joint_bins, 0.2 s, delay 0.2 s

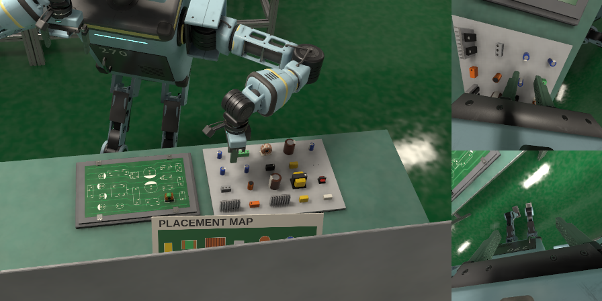R joints 129 27 -50 129 -50 115 -65, 269 -129 1149, 0 0 -100, 0 -100 0, 110. L joints 105 83 -72 122 -89 95 -31, 395 409 944, 1 -1 -100, -94 -34 -1, 30. Torso joints 398. Base. Camera 1500 529 2267, -64 -8 -76, -19 98 6

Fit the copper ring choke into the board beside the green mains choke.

128 128 128 128 128 128 128 255 122 159 124 131 130 116 101 70 128 128 128 128
